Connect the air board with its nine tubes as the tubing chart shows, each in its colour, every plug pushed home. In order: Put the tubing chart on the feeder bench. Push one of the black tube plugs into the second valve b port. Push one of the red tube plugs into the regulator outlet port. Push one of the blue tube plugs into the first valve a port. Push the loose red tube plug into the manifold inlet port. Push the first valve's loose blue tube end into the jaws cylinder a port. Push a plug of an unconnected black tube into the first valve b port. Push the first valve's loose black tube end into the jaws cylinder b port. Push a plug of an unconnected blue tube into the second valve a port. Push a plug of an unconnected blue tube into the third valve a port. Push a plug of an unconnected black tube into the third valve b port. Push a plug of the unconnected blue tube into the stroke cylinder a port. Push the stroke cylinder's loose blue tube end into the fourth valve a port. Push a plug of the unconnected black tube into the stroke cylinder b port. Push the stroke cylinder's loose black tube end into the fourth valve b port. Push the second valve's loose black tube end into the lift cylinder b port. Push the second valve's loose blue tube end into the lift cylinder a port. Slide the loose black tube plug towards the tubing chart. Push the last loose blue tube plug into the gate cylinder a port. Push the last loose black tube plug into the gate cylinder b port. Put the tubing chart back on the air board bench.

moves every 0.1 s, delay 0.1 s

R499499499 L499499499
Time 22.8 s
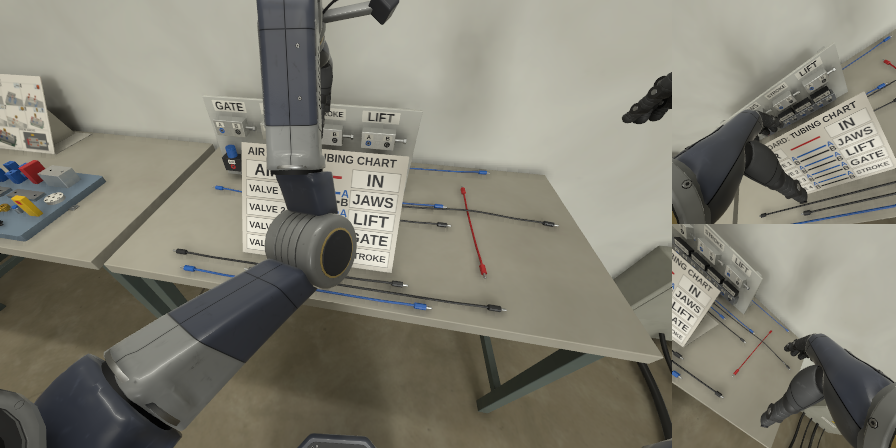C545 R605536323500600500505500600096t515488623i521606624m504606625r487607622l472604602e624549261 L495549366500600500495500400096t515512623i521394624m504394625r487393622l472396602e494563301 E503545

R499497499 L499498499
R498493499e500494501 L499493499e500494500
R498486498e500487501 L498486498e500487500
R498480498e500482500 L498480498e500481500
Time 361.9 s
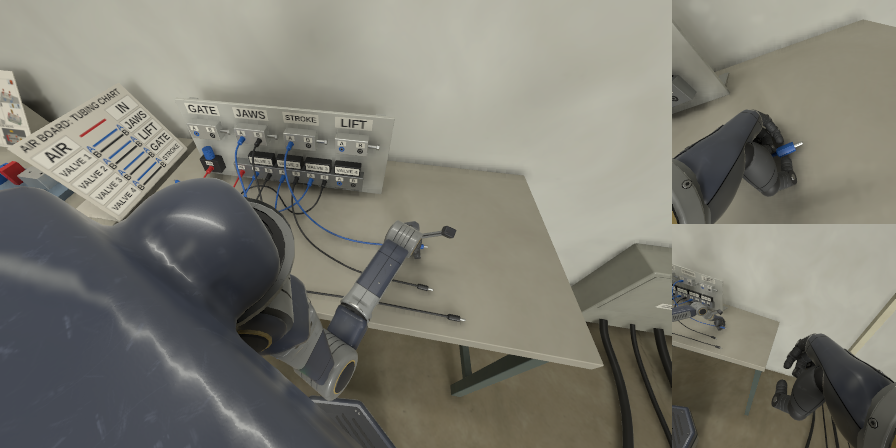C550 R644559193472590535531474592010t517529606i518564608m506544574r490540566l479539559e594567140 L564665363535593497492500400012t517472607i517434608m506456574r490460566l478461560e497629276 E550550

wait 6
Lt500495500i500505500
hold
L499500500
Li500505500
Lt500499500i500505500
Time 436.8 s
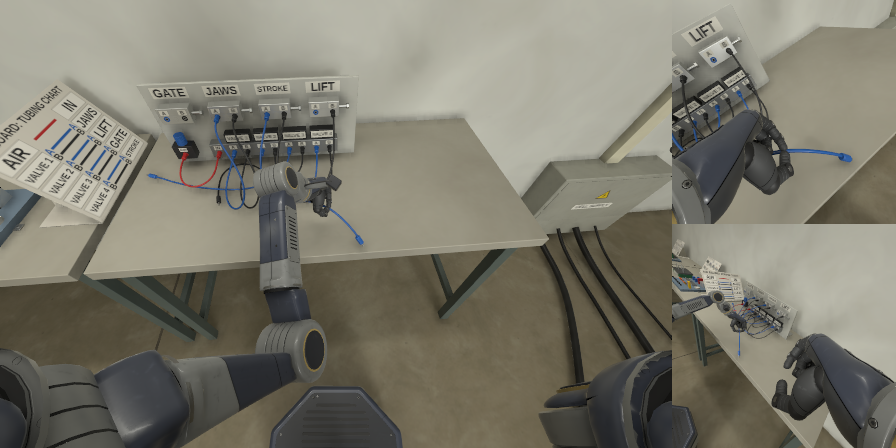C553 R620558314456590501450474582010t517529606i518564608m506544574r490540566l479539559e628566242 L497634366528596496484500401000t518463607i519449608m506455563r490457556l478458551e484615271 E500552

L514509513501482499500
L512514512501483499500
L508522511500485499500e507496498
L503528510500487499500e504498499
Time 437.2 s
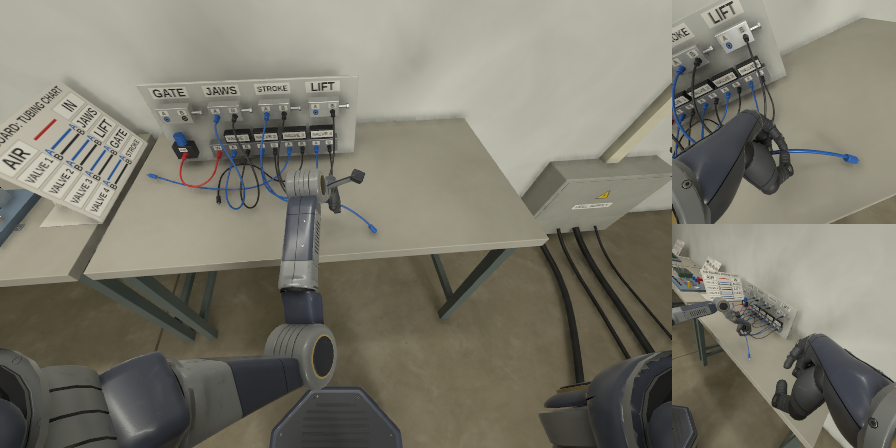C553 R620558315456590501450474583010t517529606i518564608m506544574r490540566l479539559e628566242 L503638372529596503508500400000t518463607i519448608m506455563r490457556l478458551e488613270 E500552

L499531507500491499500e499501499
L495531505501494500500
L495528502501496500500
L496525500500497500500
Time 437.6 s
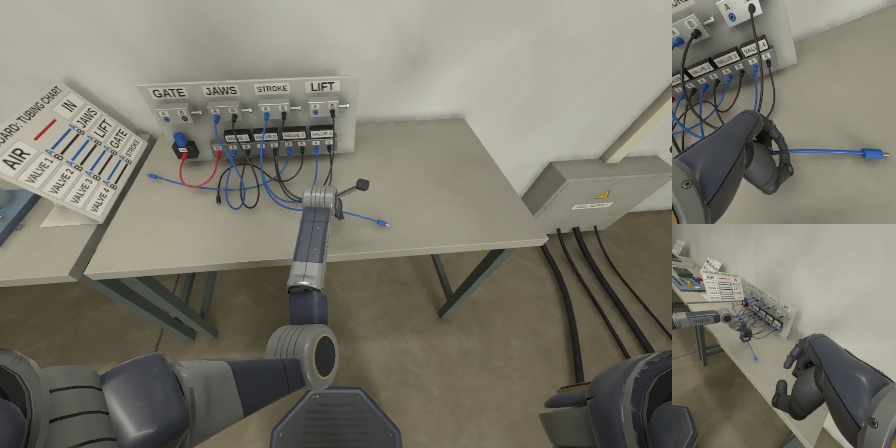C553 R620558314455590501450474583010t517529606i518564608m506544574r490540566l479539559e628566242 L504652377530595508526500403000t517463607i519448608m506455563r490457556l478458551e487613269 E500552

L497523500
L498520500
L499511499
L499503499
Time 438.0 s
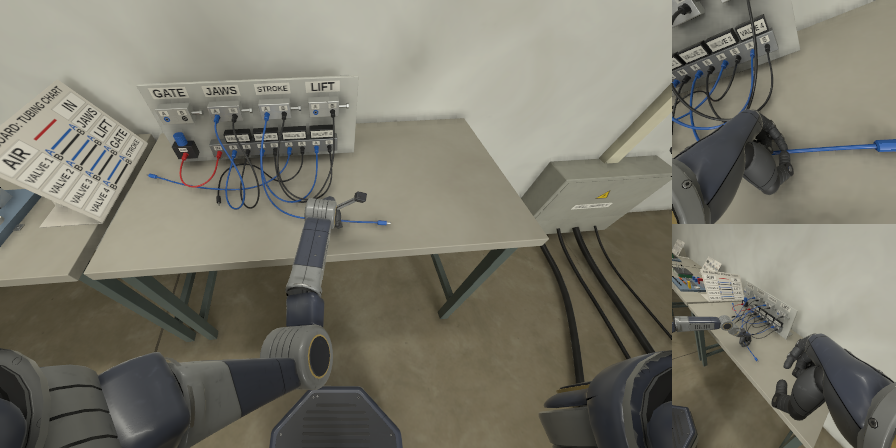C553 R620558314455590501450474582010t517529606i518564608m506544574r490540566l479539559e628566242 L504663378529595509529500404000t517463607i519448608m506455563r490457556l478458551e485614270 E500552

hold
hold
hold
Lt502484489i503514488m500501502r500501502l500500501
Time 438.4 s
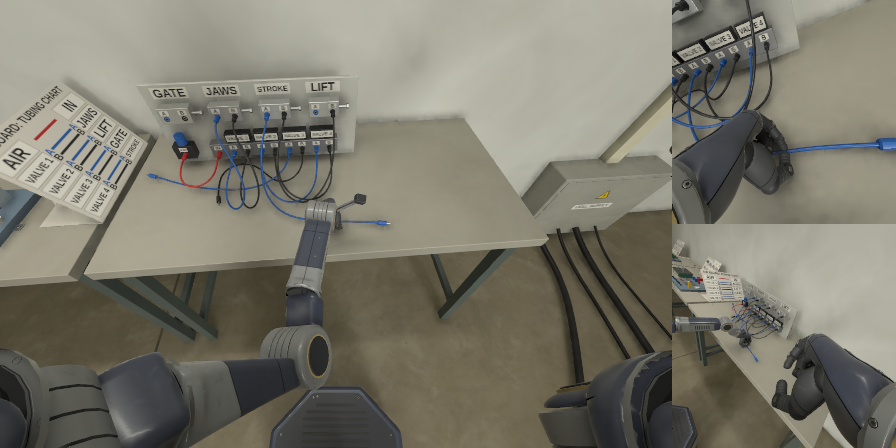C553 R620558315455590501450474582010t517529606i518564608m506544574r490540566l479539559e628566242 L504664378529595509529500404000t517463607i519448608m506455563r490457556l478458551e485615270 E500552

Lt501497497i500499496m500500506r500502506l501503503
Lt500506500i498489499m500501510r500502505l501502507
Lt500509501i498487500r500502507
Lt500510502i498488501r500501505
